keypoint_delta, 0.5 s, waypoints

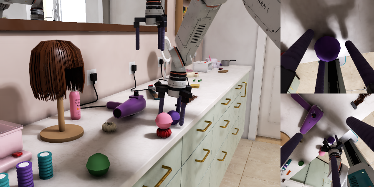R 55 60 1157, 0 100 0, 47 0 88, 116. L 128 327 1002, -8 100 4, 47 0 88, 85. Camera 1211, 0 22 98, 100 0 0

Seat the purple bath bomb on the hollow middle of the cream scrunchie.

R500500500 L500499501488500477512500522
